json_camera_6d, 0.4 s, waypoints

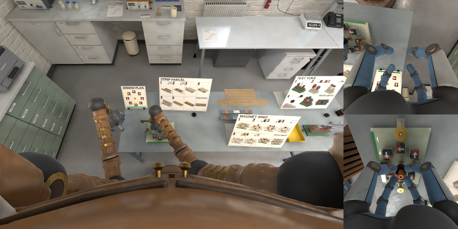R -95 111 1082, 1 45 89, 70 -64 32, 35, tips 0 -28 179, 28 0 178, 0 27 178, -28 0 179. L -382 78 966, 0 45 89, -62 70 -35, 60, tips 0 40 179, 40 0 179, 0 -40 179, -40 0 179. Base. Head 0 63. Camera 1106, 0 -45 -89
{"right": {"position": [-0.095, 0.111, 1.082], "rotation": [-0.713, -0.621, 0.324, 0.701, -0.640, 0.316], "gripper": 0.035, "thumb": [0.000, -0.028, 0.179], "index": [0.028, 0.000, 0.178], "middle": [0.000, 0.027, 0.178], "ring": [-0.028, 0.000, 0.179]}, "left": {"position": [-0.382, 0.078, 0.966], "rotation": [0.785, 0.553, -0.279, -0.619, 0.702, -0.351], "gripper": 0.060, "thumb": [0.000, 0.040, 0.179], "index": [0.040, 0.000, 0.179], "middle": [0.000, -0.040, 0.179], "ring": [-0.040, 0.000, 0.179]}, "base": [0.000, 0.000, 0.000], "head": [-0.001, 1.100]}

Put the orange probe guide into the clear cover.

{"right": {"position": [-0.096, 0.109, 1.079], "rotation": [-0.713, -0.621, 0.324, 0.701, -0.640, 0.316], "gripper": 0.040, "thumb": [0.000, -0.029, 0.179], "index": [0.030, 0.000, 0.179], "middle": [0.000, 0.030, 0.179], "ring": [-0.030, 0.000, 0.179]}, "left": {"position": [-0.382, 0.078, 0.966], "rotation": [0.785, 0.553, -0.279, -0.619, 0.702, -0.351], "gripper": 0.060, "thumb": [0.000, 0.039, 0.179], "index": [0.040, 0.000, 0.179], "middle": [0.000, -0.040, 0.179], "ring": [-0.040, 0.000, 0.179]}, "base": [0.000, 0.000, -0.001], "head": [-0.002, 1.100]}
